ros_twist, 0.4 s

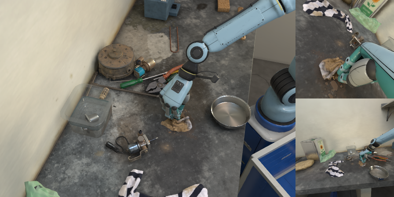R 331 522 873, 0 0 -100, -34 94 0, 0, tips 18 46 149, 28 57 149, 8 59 150, -12 49 72, -25 48 65. Camera -247 953 1826, 57 -30 -77, -48 -88 -1

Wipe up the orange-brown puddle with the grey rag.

twist: {linear: {x: -0.065, y: 0.013, z: -0.001}, angular: {x: 0.00, y: 0.00, z: 0.00}}
gripper: {position: 0.000}
thumb: {thumb_x: 0.000, thumb_y: 0.000, thumb_z: 0.000}
index: {index_x: 0.000, index_y: 0.000, index_z: 0.000}
middle: {middle_x: 0.000, middle_y: 0.000, middle_z: 0.000}
ring: {ring_x: 0.000, ring_y: 0.000, ring_z: 0.000}
little: {little_x: 0.000, little_y: 0.000, little_z: 0.000}
